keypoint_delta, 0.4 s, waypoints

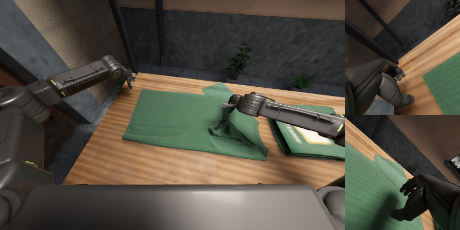R 303 480 372, 4 99 13, 29 -13 95, 44, tips 13 11 105, 18 67 106, 3 68 105, -10 68 102, -24 69 92. L -237 455 527, 0 100 4, 0 4 -100, 44, tips 12 -11 105, 18 -68 105, 3 -68 105, -10 -68 102, -24 -70 92. Base. Head 0 56. Camera 1362, 0 83 56, 100 0 0

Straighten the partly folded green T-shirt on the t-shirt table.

R500495504502500505499500496t500500500i500500500m500499500r500499500l500500500 L500500500t500500500i500500500r500500500l500500500 B500500500
